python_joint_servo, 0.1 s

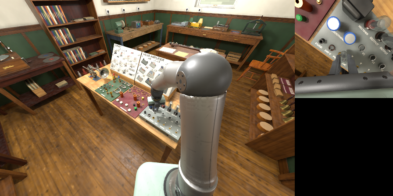R joints -21 20 -4 116 2 44 3, 460 133 140, 0 -1 -100, 24 -97 1, 17. Torso joints 505. Head 5 46. Camera 13 156 718, 70 6 -72, 8 -100 0
arm.servo_j([-0.371, 0.351, -0.072, 2.032, 0.026, 0.763, 0.045])
arm.gripper.move(0.017)
torso.move(0.505)
head.move(0.079, 0.799)

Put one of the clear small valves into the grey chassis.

arm.servo_j([-0.348, 0.319, -0.116, 2.089, 0.045, 0.741, 0.122])
arm.gripper.move(0.011)
head.move(0.077, 0.799)
